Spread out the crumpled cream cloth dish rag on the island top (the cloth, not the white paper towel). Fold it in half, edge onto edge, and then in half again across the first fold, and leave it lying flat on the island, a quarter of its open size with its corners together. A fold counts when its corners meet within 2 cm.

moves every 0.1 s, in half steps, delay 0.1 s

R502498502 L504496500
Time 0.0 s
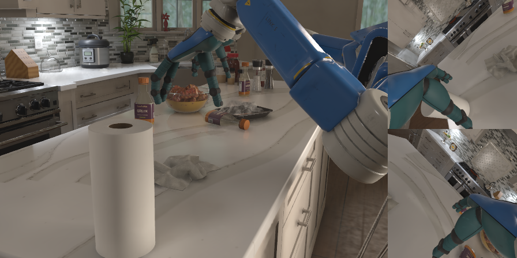C515 R515541581500600500406500535096t515488623i521606624m504606625e602517622 L498536439500600500594500465096t515512623i521394624m504394625e560536375

R502492500 L504492500
R504480500e498484500 L502482502e498482500
R504464500e500468500 L502466502e500466500
R504450502e500456500 L504450500e500452500
R504446502e498454498 L506442500e496450502
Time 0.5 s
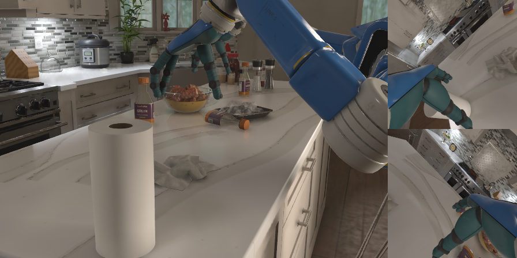C515 R515535581500600500406500535096t515488623i521606624m504606625e602511622 L498530439500600500594500465096t515512623i521394624m504394625e560530375

R504448502e498456498 L504448502e496454502
R502454502e498460500 L502454502e498456500
R502456500e498458500 L502456500e500456500
R502454500e498454500 L502452500e500454500
R504452500e500454500 L504450500e498452502
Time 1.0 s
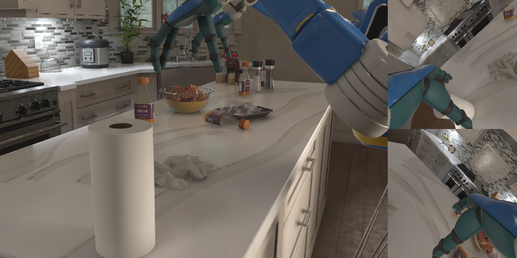C515 R515523581500600500406500535096t515488623i521606624m504606625e602500621 L498517439500600500594500465096t515512623i521394624m504394625e559518376

R504452502e500456500 L504454502e500456500
R504462502e500460500 L504462502e502462500
R502478502e500474500 L504478502e502476500
hold
hold
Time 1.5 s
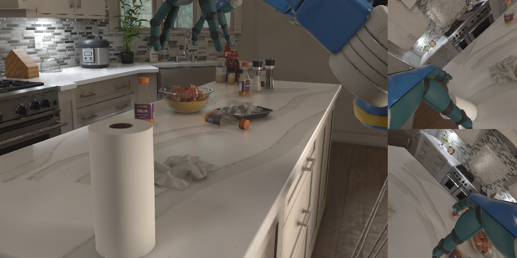C515 R516516581500600500406500535096t515488623i521606624m504606625e602492622 L499510439500600500594500465096t515512623i521394624m504394625e560510375

hold
L502496500
hold
B499501500
B495507499
B488518497
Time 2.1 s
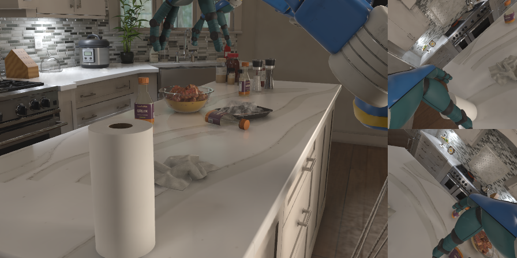C515 R515516581500600500406500535096t515488623i521606624m504606625e603492620 L498510439500600500594500465096t515512623i521394624m504394625e560510374

R506494492 B480529494
B473538492
B469545492
B466550491
B466548491
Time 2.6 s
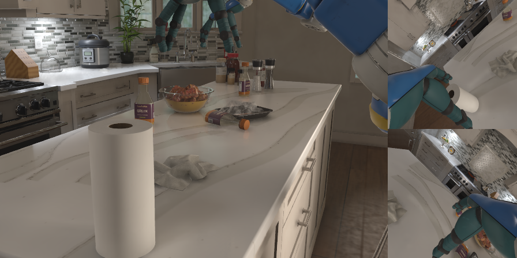C515 R524515561500600500407500537096t515488623i521606624m504606625e612491596 L503510421500600500593500463096t515512623i521394624m504394625e563511351

B468545492
B473538493
B480529494
B487518496
B495507499
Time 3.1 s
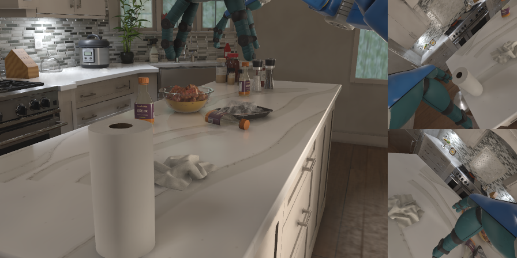C515 R532515537500600501408500540096t515488623i521606624m504606625e622492575 L507511397500600501592500461096t515512623i521394624m504394625e565510332

hold
hold
hold
hold
hold
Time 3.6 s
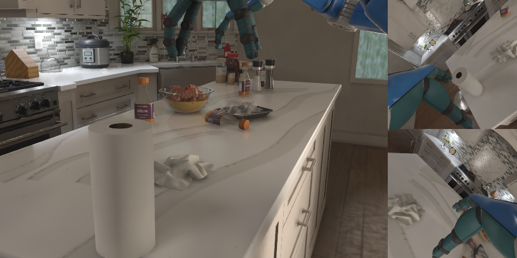C515 R532516540500600500408501540096t515488623i521606624m504606625e621492575 L508510400500600499592500460096t515512623i521394624m504394625e565510331

hold
hold
hold
hold
hold
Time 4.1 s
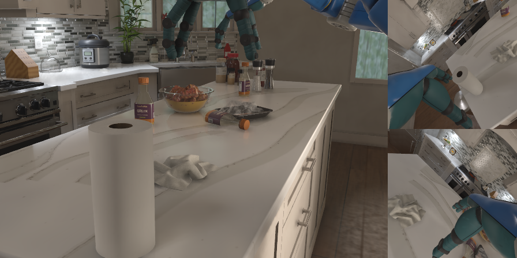C515 R532515538500600500408500540096t515488623i521606624m504606625e621492575 L507511398500600500592500461096t515512623i521394624m504394625e565510331

Lm500502500
Li498500500m500519499
Li496500500m500544485
Li495500500m501556462
Li496500500m502543456
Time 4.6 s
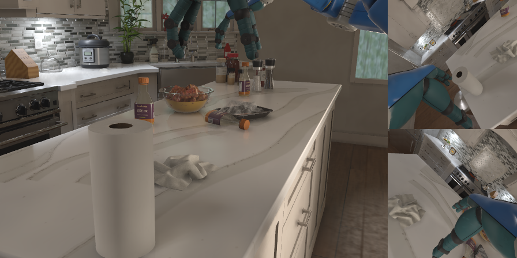C515 R532515538500600500408500540096t515488623i521606624m504606625e621492575 L507510398500600500592500460087t515512623i519395624m504426618e565510331

Lm502520467
Lm501505486
Lm501502493
Lm500500495
Rm500498500
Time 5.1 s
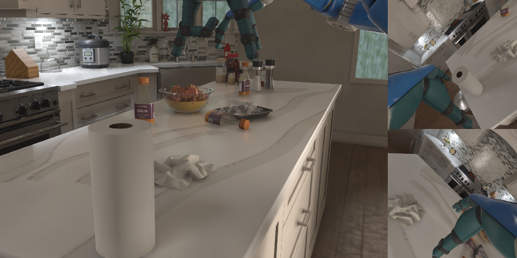C515 R532515538500600500408500540096t515488623i521606624m504606625e621492575 L507510398500600500592500461072t515512623i516395624m506457577e565510331

Ri498500500m500481499
Ri496500500m500456485
Ri495500500m501444462
Rm502457456
Ri498500500m502480467
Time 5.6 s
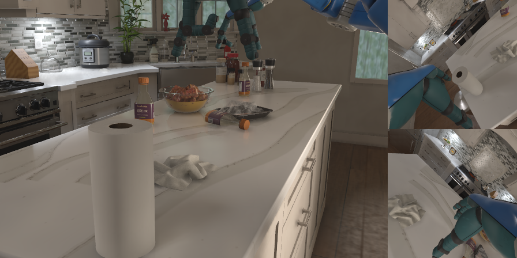C515 R532515538500600500408500540077t515488623i517605624m505554601e621492575 L507510398500600500592500460072t515512623i516395624m506457574e565510331

Rm501495486
Rm501498493
Rm500500495
R504500500
R502506494494500498500
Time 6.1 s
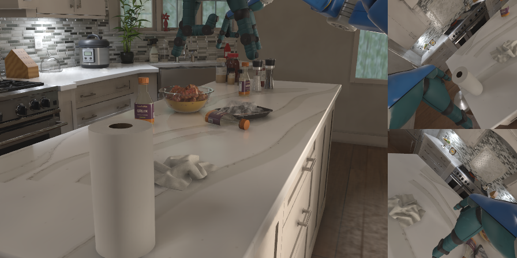C515 R532515538500600500408500540072t515488623i516605624m506543575e621492575 L507510398500600500592500460072t515512623i516395624m506457574e565510331

R501518486488502496500
R501532476478504495500
R501544464470504491500e492524498
R502556452459506488500e490526496
R504564442451512484500e492534498
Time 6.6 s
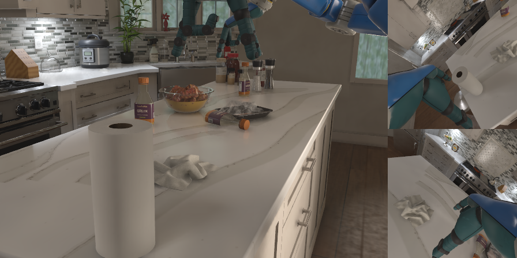C515 R532523531506598482410513541072t515488623i516605624m506544574e619497575 L507510398500600500592500460072t515512623i516395624m506457574e565510331

R505568432443516480500e494544498
R509570422435520477500e494552496
R511570415427526471500e496564494
R510564410418534463500e498568492
R508554408414542455500e498572488
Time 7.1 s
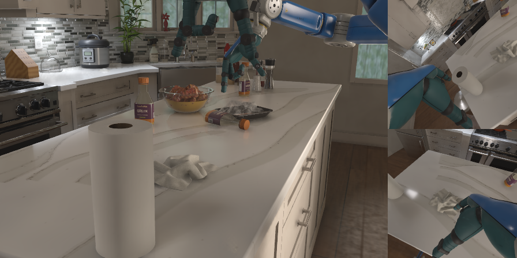C515 R534541509516570431425554537072t515488623i516605624m506544574e618510573 L507510398500600500592500460072t515512623i516395624m506457574e565510331

R504544410410546448500e501576486
R495530418406552442500e505580482
R483514429403556438500e509580480
R468498445399560432500e511580476
R453482466399560432500e511574474
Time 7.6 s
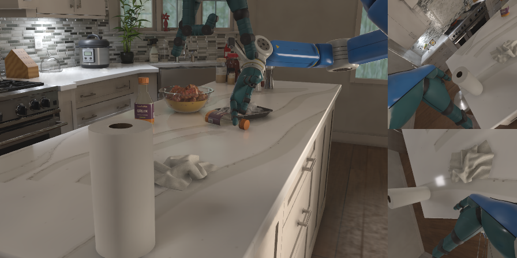C515 R530546487490491401475597493072t515488623i516605624m506544574e619530569 L507510398500600500592500460072t515512623i516395624m506457574e565511331

R435466489397562432500e511568472
R423454515395562432500e507560470
R414446540391562432500e503552470
R414446560393560434500e499542470
R421454571397554436500e495536470
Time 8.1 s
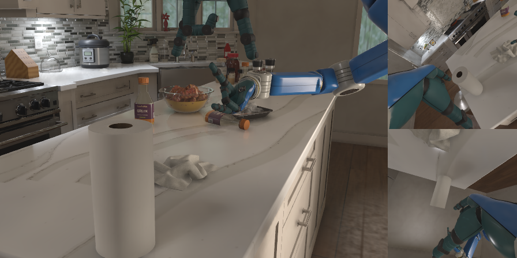C515 R508535491424447462502556417072t515488623i516606624m506544574e621545561 L507510398500600500592500461072t515512623i516395624m506457574e565510331

R435468573401550438500e491530472
R449488568405544436500
R464510556409538434500
R480526543413532431500
R495542526419526431500e485518475
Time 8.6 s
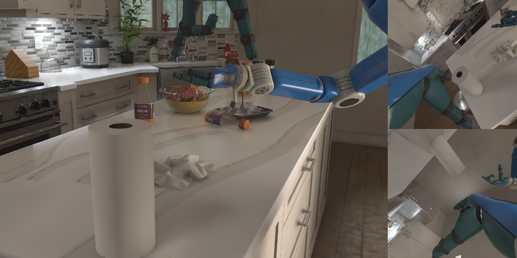C515 R492535510404501526474480406072t515488623i516606624m506544574e618551555 L507510398500600500592500460072t515512623i516395624m506457574e565510331

R506552512425522431500e485518473
R518558501433520431500e483514475
R526558501441520432500e481506481
R532556503451520434500e481502483
R534552509461520438500e479498485
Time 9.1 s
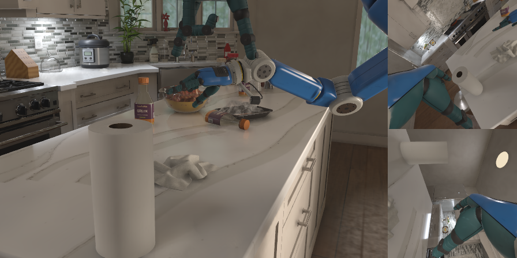C515 R496553512432571521436458436072t515488623i516606624m506544574e615554549 L507510398500600500592500460072t515512623i516395624m506457574e565510331

R535546517470520441500e478494489
R535540523476522445500e478492491
R533534527482522449500e478488491
R533528529486522455500e478488493
R531524531490522458500e480488493
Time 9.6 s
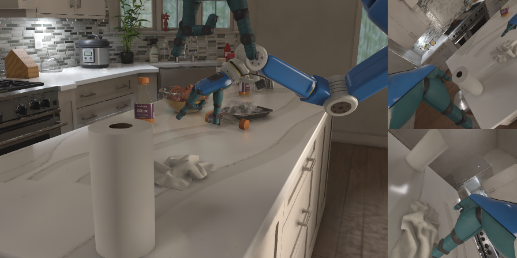C515 R506565516479597509410484459072t515488623i516606624m506544574e610552547 L507510398500600500592500461072t515512623i516395624m506457574e565510331

R531518531494522462500e482488495
R527512527497520468500e482488495
R525510523497516474500e486490497
R521506519497514478500e488490496
R519502515497510482500e488492496
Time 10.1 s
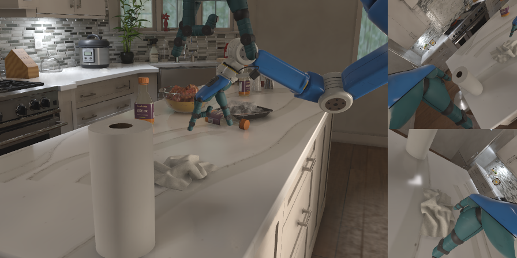C515 R514570523509599505404510475072t515488623i516606624m506544574e606550546 L507510398500600500592500461072t515512623i516395624m506457574e565510331

R514500509500508488500
R508500506500504494500
hold
hold
hold
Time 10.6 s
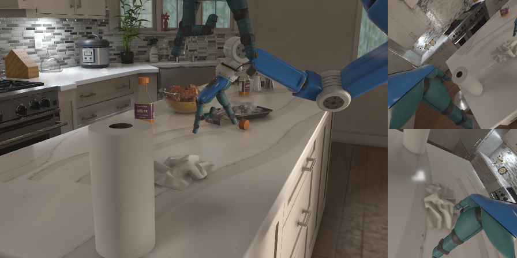C515 R516571525517598503404517480072t515488623i516606624m506544574e605549546 L507510398500600500592500460072t515512623i516395624m506457574e565510331

hold
R504496500
R506494500
hold
R504496502
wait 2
R502500502t500506502i499494502 L497518526500506500500t500493502i500512502
R502502502t500512501i499489501 L492540552498510498500t500488501i500517501
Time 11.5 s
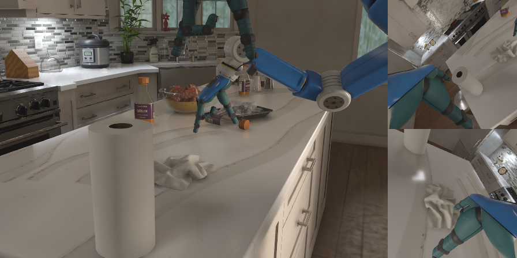C515 R516570525517599504404517480072t515488623i516605624m506544574e606549546 L507511398500600500592500460072t515512623i516395624m506457574e565510332

R502504502t500511501i500488501 L487554573496514496500t500489501i500515501
R502506502t500511500i500489500 L485558581498516496500t500489500i500511500
R504506502t500510500i500489500 L485560585498518498500t500490500i500513500
R504504500t500512500i500488500 L485560583498516498500t500488500i500512500
R504502500t500512500i500488500 L485562583498516498500t500489500i500511500
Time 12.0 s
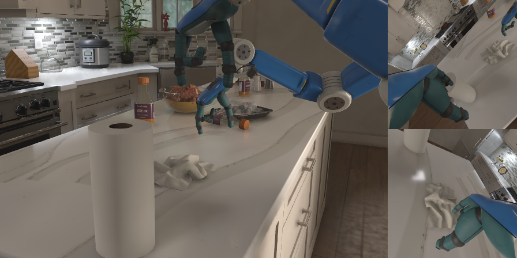C515 R516572525517598503404517480046t515505625i515587626m506544574e606550546 L503526417503600496585495448042t515495625i516419626m506457574e555513340

R502504500t500511500i500488500 L485562583498518498500t500490500i500505500
R502506502t500510500i500489500 L485562583498518498500t500490500i500505500
R502506502t500509500i500495500 L485560583498516496500t500491500i500504500
R504504502t500500499i500496499 L485562583498516496500t500499499i500505499
R504504502t501512497i502484496m500500498 L485562583498518498500t501487497i501517496m500500498
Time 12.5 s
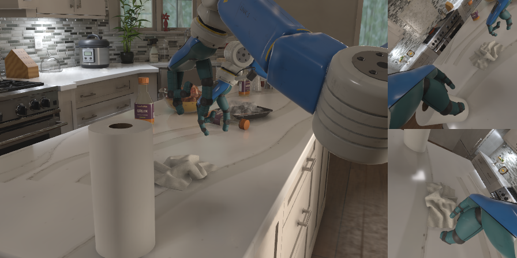C515 R516574525517598504404517480023t515520625i515572626m506543574e607551546 L498543438507600493577491436023t515480625i516428626m506457574e544523356

R504504502t500502499i500496499m501500500 L485562583498518498500t500497499i500503499m500499500
R502504500t501515497i501487497m500500498 L487560581498516498500t501485497i501511497m500500498
R502504500t499498501i498508502m500500501 L487560581498516498500t499503501i499491502m500500501
R504504500t500505500i500497500m499500500 L485562583498516498500i499493502
R504504502t499494502i499509502m500500502 L485560579498516498500
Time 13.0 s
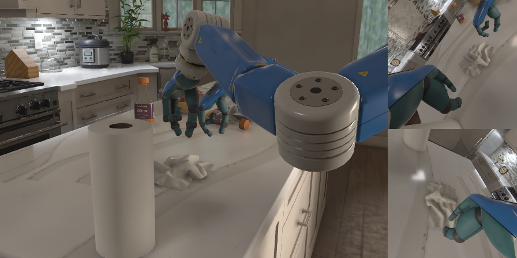C515 R516576525517599504404517480010t516528623i516564624m506543573e607551545 L494560459508599489565487426011t516472623i516436624m506457573e537531375

R502504502 L487558577498516498500t500503501m500500501
R502504500 L489552571498514498500
R504502500 L489548565498514498500
R504500500t500499500 L490538552500512500500
R502500500 L494530540500508500500
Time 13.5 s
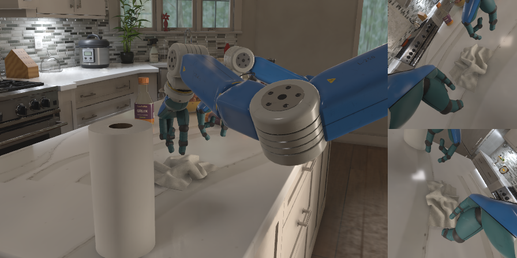C515 R516577525517598503404517480018t515524624i515570625m506543575e608552545 L490575478510598486554483418019t515477624i515430626m506457574e535535393

L499514522500504500500
L502504508
hold
L502496498
hold
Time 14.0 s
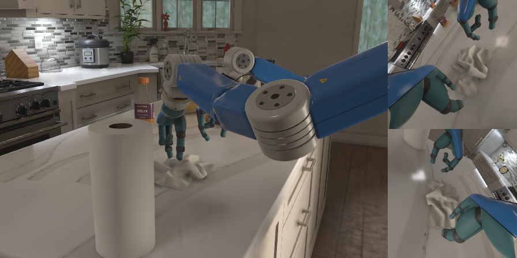C515 R516578525517599503404517480018t515524624i515570625m506543575e608552545 L489578482509598485552482416019t515477624i515430626m506457574e535536396

hold
hold
L502494498
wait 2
L504496498
hold
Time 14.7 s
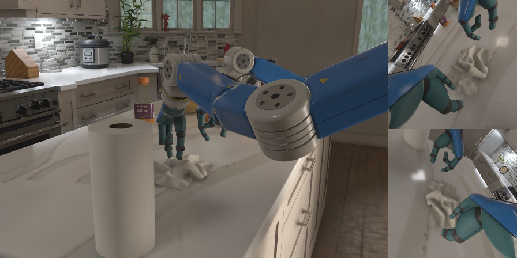C515 R516578525517599503404517480018t515524624i515570625m506543575e608552545 L489577482509598485552483416019t515477624i515430626m506457574e535536396

hold
R504510498500508500500 L502510500
R506522496500518500500 L504524502
R508534492500526500500 L508536502
R508538492500530500500 L508540502
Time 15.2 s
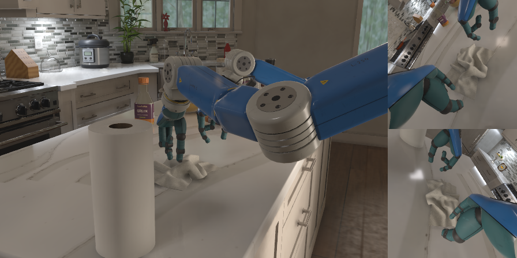C515 R517581524517599502402517488018t515524624i515570625m506543575e609555544 L489581482509598485552483416019t515477624i515430626m506457574e536538396

R508538492502530500500 L508538502
R506534494502526500500 L506534502
R506536494500516500500 L504538500
R506540496500508500500 L504542500
R504538498 L504536500
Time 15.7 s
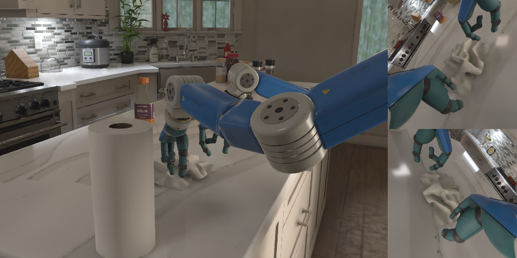C515 R518592523518598499402518508018t515524624i515570625m506543575e612560540 L490592482509598485552482416019t515477624i515430626m506457574e539542397

R502530500 L504528500
R502516500 L502516500
hold
L502500498
hold
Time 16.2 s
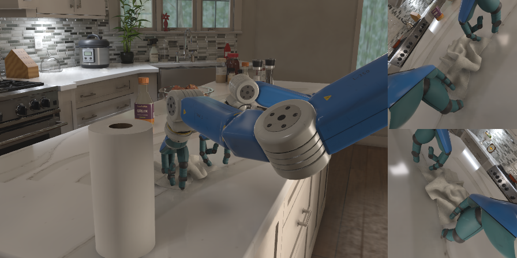C515 R518597522517598499402517509018t515524624i515570625m506543575e613561539 L491597482509599486552483416018t515477624i515431625m506457574e540544397

Li500499500
Li500498500
hold
R502500500 L502502498
R502502500i500501501 L502504498
R502504500
Li499497501
Ri500502500
hold
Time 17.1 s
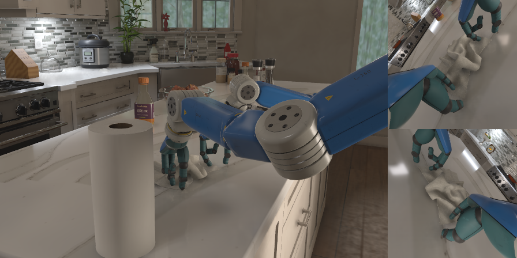C515 R518597522517599499402517509018t515524624i515570625m506543575e613561539 L491597482509599486552483416019t515477624i515430625m506457574e540544397

hold
R516502509500490498500 L511504478
R535502521500478498500 L524504457
R555502520500472498500 L544504440i500498500
R568502509500472498500 L563504437i500499500
R576502495500476498500 L578504443
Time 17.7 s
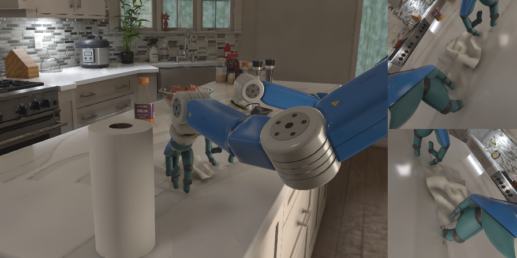C515 R525597525517599502402517494019t515524624i515571625m506543575e622562545 L496597474508599486552484416020t515477624i515428626m506457574e543546384

R575502483500480498500 L582504451
R573502477500482498500i499501500 L586504456i500501500
R573502473498484498500 L584504461
R569502475500486498500 L581502463
R561502477500488498500i500500501 L573502465i501501500
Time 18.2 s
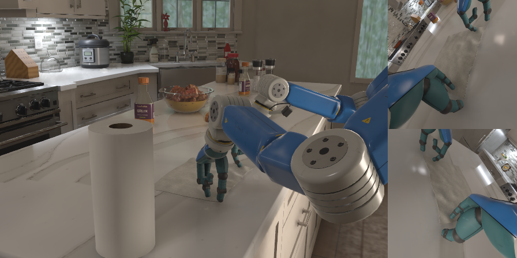C515 R544597521516599504404516478019t515524624i514571625m506543575e637566548 L517597463508599486552484416020t515477624i515429625m506457574e551550369

R551502480500490498500i500499500 L559502472
R539502484500492496500 L545502478
R524502493500494496500 L526502489i500501500
hold
Ri501500500
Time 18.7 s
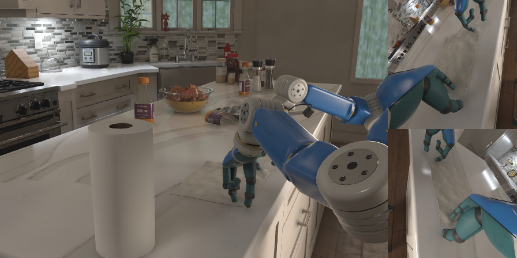C515 R553597517517598506406517471018t515524624i515570625m506543574e643566549 L528597458508599486552484416019t515477624i515430625m506457574e554551364

L502502498
hold
R514500493500498500500 L514502491
R535500485500494500500 L535502483498502500500
R555500478500490500500 L555502474498504500500
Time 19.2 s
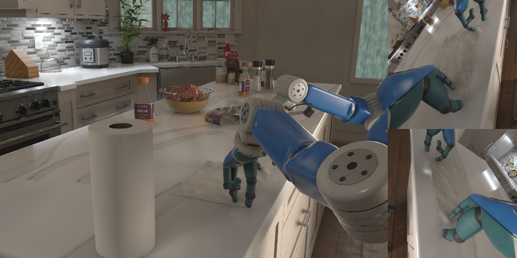C515 R555597517516598506406517470018t515524624i516570625m506543574e645566549 L529597458509599486552483416019t515477624i515430625m506457574e556551362

R567500475500486498500 L565502469498506498500i499499501
R565500477500486498500 L563502469498506498500
R555500480500490498500 L555502474498506498500
R537500486500494500500i499500501 L537504480
R518500493 L518504489
